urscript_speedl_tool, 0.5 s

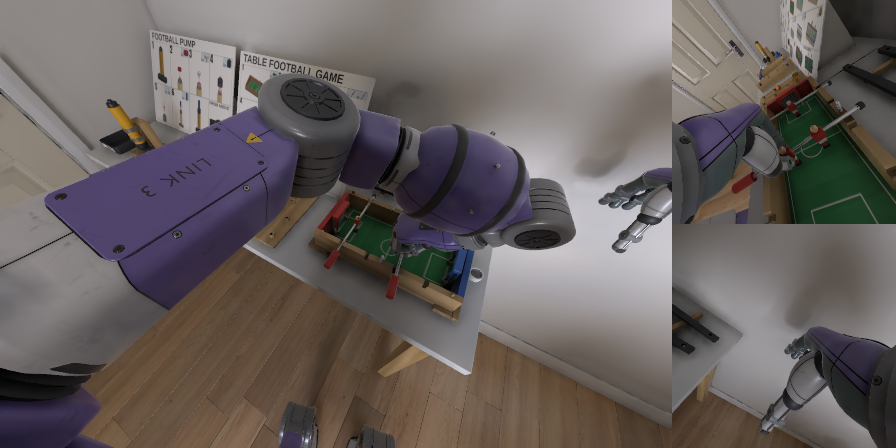R 491 305 248, 0 100 0, 50 0 86, 96, tips 15 -12 123, 21 106 124, 4 106 125, -13 107 122. L 138 396 245, -9 100 3, 91 10 -41, 0, tips 16 -35 124, 16 -55 126, 7 -45 63, -11 -43 55. Base. Head 14 52. Camera 1239, 0 78 62, 100 0 0

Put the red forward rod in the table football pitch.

speedl(in_tool([0.000, 0.000, 0.000, 0.00, 0.00, 0.00]), a=5) # right
rq_move(0) # right
set_thumb([0.000, 0.000, 0.000]) # right
set_index([0.000, 0.000, 0.000]) # right
set_middle([0.000, 0.000, 0.000]) # right
set_ring([0.000, 0.000, 0.000]) # right
speedl(in_tool([0.000, 0.004, 0.009, 0.01, 0.01, 0.17]), a=5) # left
rq_move(255) # left
set_thumb([0.000, 0.000, 0.000]) # left
set_index([0.000, 0.000, 0.000]) # left
set_middle([0.000, 0.000, 0.000]) # left
set_ring([0.000, 0.000, 0.000]) # left
set_base([0.000, 0.000, 0.000])
set_head([0.00, 0.00])
